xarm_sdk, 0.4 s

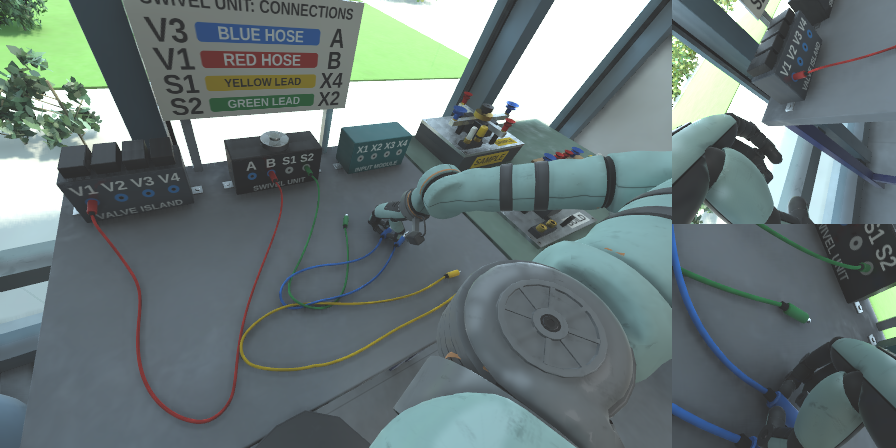R 328 -467 0, -15 -15 -98, 98 7 -17, 3, tips 15 26 90, 16 47 91, 6 36 61. L 623 216 130, 0 0 -100, -55 83 0, 22, tips 14 -15 91, 13 -64 92, 6 -37 62. Base. Head -44 39. Camera 172 -61 458, 40 -54 -74, -68 -72 16
right.set_servo_cartesian([328.0, -467.0, 0.0, -170.4, 7.8, 95.4])
right.set_gripper_position(31)
right.move_thumb(14.5, 26.3, 89.9)
right.move_index(16.1, 47.5, 91.3)
right.move_middle(5.6, 36.3, 60.8)
left.set_servo_cartesian([623.3, 215.6, 130.3, 179.8, 0.2, -146.3])
left.set_gripper_position(235)
left.move_thumb(13.7, -15.1, 90.8)
left.move_index(13.4, -63.6, 91.5)
left.move_middle(5.6, -36.5, 62.1)
base.move(0.0, 0.0, 0.0)
head.move(-44.3, 38.8)

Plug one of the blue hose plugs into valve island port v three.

right.set_servo_cartesian([329.1, -466.1, 31.9, -170.4, 7.8, 95.4])
right.set_gripper_position(0)
right.move_thumb(18.0, 51.8, 72.9)
right.move_index(20.8, 24.6, 71.3)
right.move_middle(5.6, 36.3, 56.6)
left.set_servo_cartesian([623.4, 215.5, 130.5, 179.8, 0.2, -146.3])
left.set_gripper_position(237)
left.move_thumb(13.7, -15.2, 90.8)
left.move_index(13.5, -63.6, 91.5)
left.move_middle(5.6, -36.5, 62.2)
base.move(0.0, 0.1, 0.0)
head.move(-44.2, 38.8)
